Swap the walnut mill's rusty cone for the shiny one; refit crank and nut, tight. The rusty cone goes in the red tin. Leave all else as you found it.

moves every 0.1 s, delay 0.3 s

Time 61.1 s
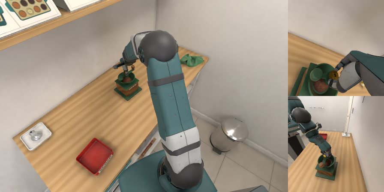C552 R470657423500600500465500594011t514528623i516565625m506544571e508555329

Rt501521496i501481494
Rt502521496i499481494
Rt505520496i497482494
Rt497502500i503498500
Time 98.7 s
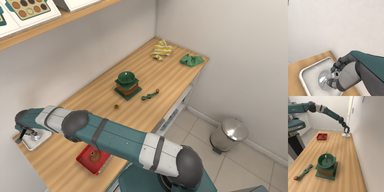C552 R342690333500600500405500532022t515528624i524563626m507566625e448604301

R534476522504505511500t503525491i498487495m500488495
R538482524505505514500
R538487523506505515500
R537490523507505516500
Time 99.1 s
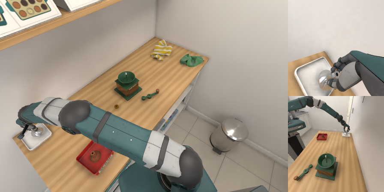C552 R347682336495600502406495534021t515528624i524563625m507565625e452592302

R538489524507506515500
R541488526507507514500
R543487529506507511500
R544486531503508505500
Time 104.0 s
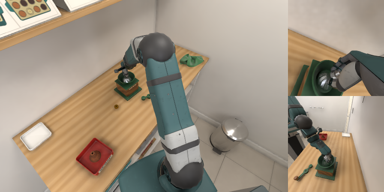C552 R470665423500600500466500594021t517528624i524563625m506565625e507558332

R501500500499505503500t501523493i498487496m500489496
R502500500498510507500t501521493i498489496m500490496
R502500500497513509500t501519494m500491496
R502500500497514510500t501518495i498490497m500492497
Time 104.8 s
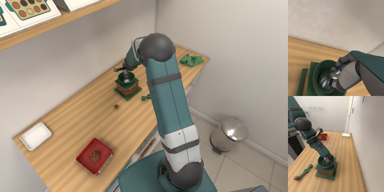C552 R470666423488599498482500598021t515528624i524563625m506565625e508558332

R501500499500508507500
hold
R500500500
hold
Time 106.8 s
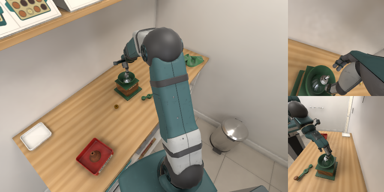C552 R472651422497600502470497595051t515514624i524580626m506580625e510551325

R538509481517506505500t500497500i500503500m500503500
R538516482517506504500
R540523482515507503500
R539530484504507501500
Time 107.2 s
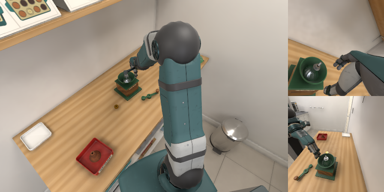C552 R486650416494597522475477594062t515509624i524586626m507585625e516545318

R535535487493507499500
R527537492485505497500
R520538496482504497500
R512540499481502497500
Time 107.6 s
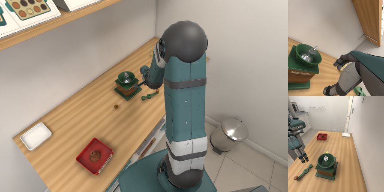C552 R501659409494593535485464592065t515507624i524587626m507587625e520545319

R507541501482501497500
R503535501486500498500
R502527501491500499500
R501515500
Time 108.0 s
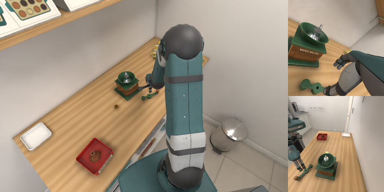C552 R508676406498599512488488599065t515507624i524587626m507587625e522550327

R500505500499500500500
R500500500
hold
R500502500t500505500i500496500m500495500
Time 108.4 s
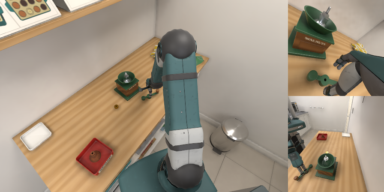C552 R509686406500600500488500599065t515507624i524587626m507587625e521557334

R500509500
R500517500t500505500i500490500m500495500
R500522500t500504500i500495500m500495500
R500522500t500504500i500495500m500495500
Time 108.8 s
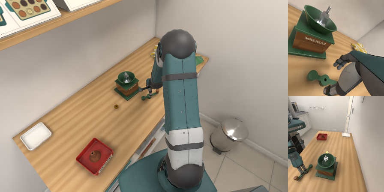C552 R509686406500600500488500599060t515509624i524585626m507584625e521557334

R500519501t500504500m500496500
R500516500t500502500m500499500
R500510500t501512498i499493499m500495499
Rt500505500i499497500m500498500
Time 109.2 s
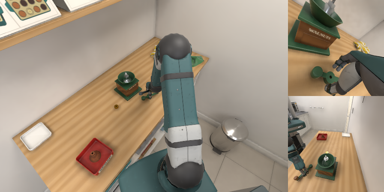C552 R509695406500600500488500599048t515515624i524578626m506578625e521562339

Rt500499500i500501500m500500501
Rt500497501i500496500m500496501
hold
Ri500495500m500494500
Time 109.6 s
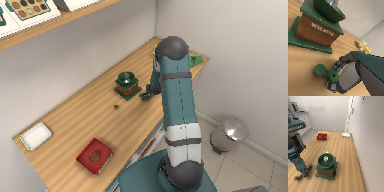C552 R509698406500600500488500599036t515522624i523573625m506575624e520565342

Ri500495500m500494500
Ri500495500m500495500
Ri501500500m500494500
Ri500502500m500494500
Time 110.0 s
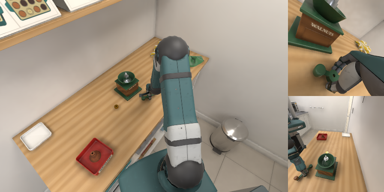C552 R509698406500600500488500599035t515519625i523569625m506570626e520565342

Ri500502500m500494500
Rt500509498i499495499m500497498
Rt501518497i499490498m500495497
Rt501517497
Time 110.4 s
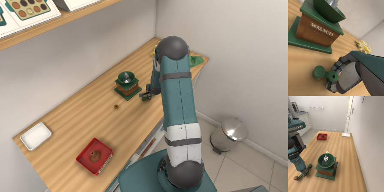C552 R509698406500600500488500599032t515519625i524568626m506563626e520565342

Rt501516497m499493497
Rt501518496i499491498m499491496
Rt501521494i499490497m499490495
hold
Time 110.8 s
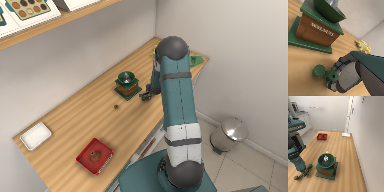C552 R509698406500600500488500599027t516522624i524565625m507563625e520565342

Rt501523494i498488497m500488496
hold
R500498500
R500490500
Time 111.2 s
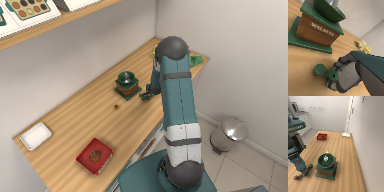C552 R509698406500600500488500599026t516523624i524564625m506563625e520565342

R500479500
R500465499t501524493i498488496m499487494
R500453500
R498447501t501527492i497487495m500486493
R494446502500499500500t502530491i497486495m500484493
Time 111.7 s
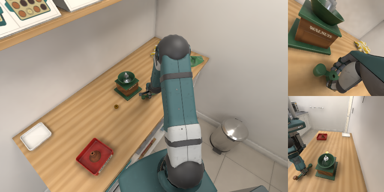C552 R509694406500600500488500599026t516523624i524564626m506563626e521563339

R486448506499497500500t502531489i497485494m500484492
R477452510499495500500i497485495
R469459514500494500500
R462465517500493500500
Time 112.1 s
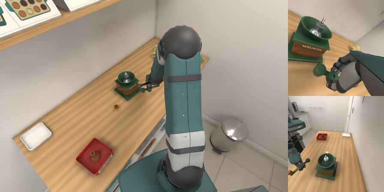C552 R508674407500600501488499599025t516523624i524563625m506563626e522550327

R456473519500492500500
R452480520500492500500
R451488520500492500500
R453494519500493500500
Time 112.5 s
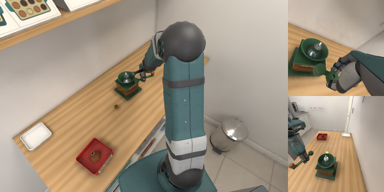C552 R496657412500600500480500598025t516523624i524563625m507563626e519546320

R461498515501495501500
R472499510501496501500
R485499505
hold
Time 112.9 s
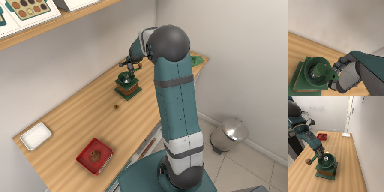C552 R478651420501600499469501595025t516523624i524563625m507563626e512550324

hold
hold
R500504500
R500509501
